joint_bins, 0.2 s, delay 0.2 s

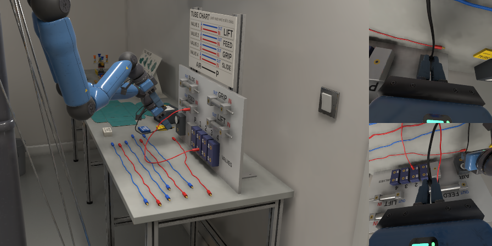R joints -43 12 106 -23 -91 38, 506 64 247, 57 0 -82, 1 100 0, 11. L joints 2 6 83 2 -54 -3, 602 230 86, 58 0 -82, 1 100 0, 11. Torso joints 820. Base. Camera -19 -1608 734, 34 89 -31, 94 -35 2

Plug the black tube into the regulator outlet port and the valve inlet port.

128 128 128 128 128 128 1 128 129 126 128 129 128 1 128 128 128 128
